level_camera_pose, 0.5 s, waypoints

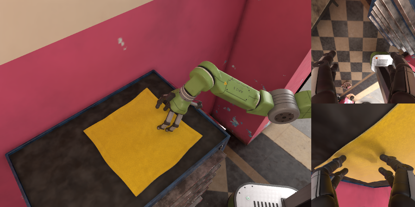R 22 737 499, -51 86 -3, 7 0 -100, 80, tips 19 -48 147, 18 48 147, -18 48 147, -18 -48 146. L 65 615 -104, 0 100 0, 11 0 99, 126, tips 18 74 147, 18 -74 147, -18 -74 147, -18 74 147. Camera 1722, -1 79 61, 100 1 0
R505684375449586497507500400080t500500500i500500500m500500500r500500500 L516654224500600500511500599126t500500500i500500500m500500500r500500500

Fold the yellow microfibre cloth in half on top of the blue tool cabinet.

R513685380450587497507500400080t500499499i500498500
